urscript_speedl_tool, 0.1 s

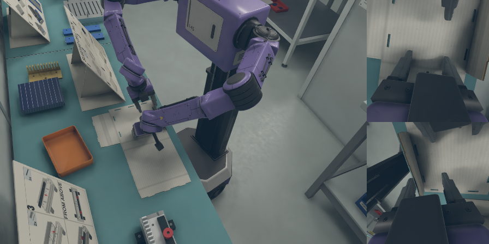R -66 892 861, 25 96 11, -88 28 -38, 59. L -75 951 767, -21 86 46, 91 0 40, 66. Base. Camera 1820, 7 75 66, 100 -10 0

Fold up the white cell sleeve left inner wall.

speedl(in_tool([-0.014, 0.001, -0.042, -0.18, -0.01, 0.02]), a=5) # right
rq_move(86) # right
speedl(in_tool([0.000, 0.000, 0.000, 0.00, 0.00, 0.00]), a=5) # left
rq_move(76) # left
set_base([0.000, 0.000, 0.00])
